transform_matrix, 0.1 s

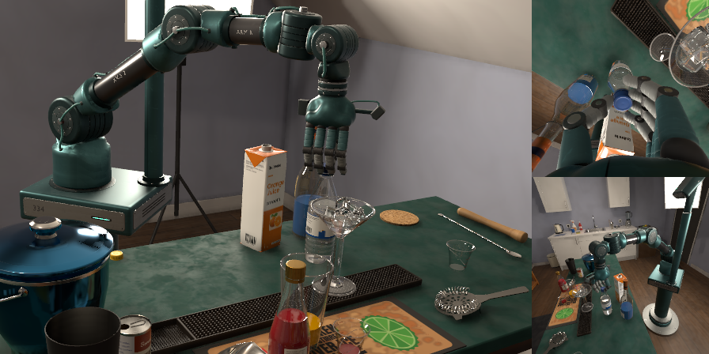R 253 701 218, 2 4 -100, 100 -7 2, 23, tips 0 -19 143, 35 12 144, 12 20 145, -12 23 146, -35 12 144. Camera 1551 873 612, -92 -22 -31, -25 97 6
matrix: 0.072 0.997 0.020 0.253 0.996 -0.073 0.043 0.701 0.044 0.017 -0.999 0.218; gripper: 0.023; thumb: 0.000 -0.019 0.143; index: 0.035 0.012 0.144; middle: 0.012 0.020 0.145; ring: -0.012 0.023 0.146; little: -0.035 0.012 0.144

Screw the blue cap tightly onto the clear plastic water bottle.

matrix: 0.073 0.997 0.016 0.253 0.996 -0.074 0.040 0.701 0.041 0.013 -0.999 0.212; gripper: 0.063; thumb: 0.000 -0.045 0.146; index: 0.035 0.028 0.148; middle: 0.012 0.036 0.148; ring: -0.012 0.039 0.148; little: -0.035 0.028 0.148
